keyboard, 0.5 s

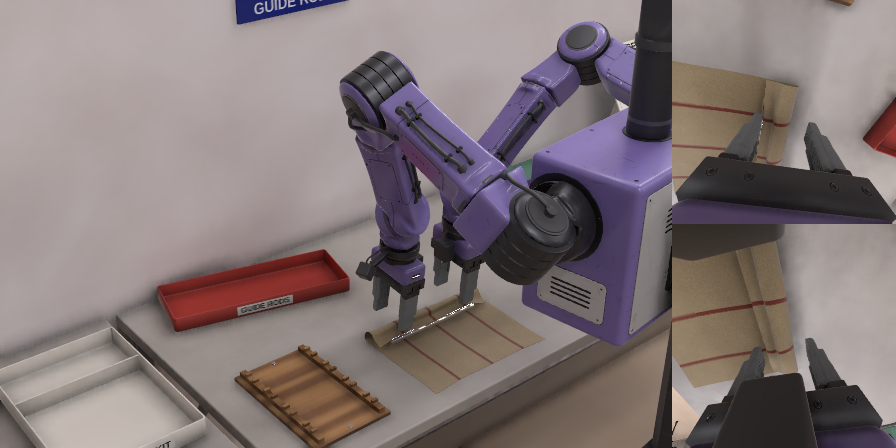R 200 969 1594, -5 100 8, -59 -9 80, 60. L 83 970 1512, -7 99 8, -59 -10 80, 60. Base. Camera 1815, -1 46 89, 100 2 0

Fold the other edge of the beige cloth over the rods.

R> d4 f10 s6 k2 l1 L> d4 f11 s7 k2 l1
